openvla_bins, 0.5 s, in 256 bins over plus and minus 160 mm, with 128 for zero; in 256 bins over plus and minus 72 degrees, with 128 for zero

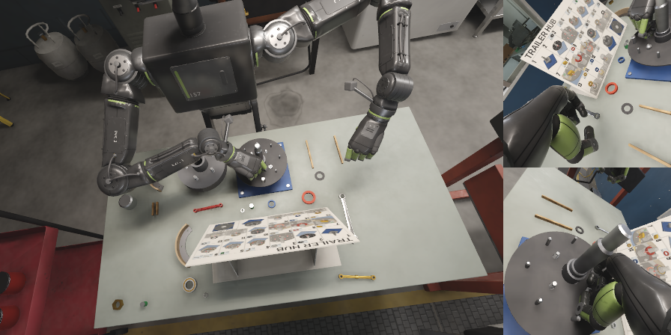R 5 9 915, 13 37 92, 94 23 -23, 5, tips 20 33 106, 18 63 107, 7 43 69, -9 40 61, -21 39 55. L 313 -48 801, 12 40 91, 54 -80 28, 8, tips 18 -30 106, 18 -63 108, 7 -43 74, -10 -40 66, -22 -39 60. Base. Camera 1761, -11 -40 -91

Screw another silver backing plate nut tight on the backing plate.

128 128 128 125 119 106 20 128 127 128 128 128 128 128 128 131 128 128 130 128 128 129 128 128 128 128 128 128 20 128 128 128 128 128 128 128 128 128 128 128 128 128 128 128 128 128 128
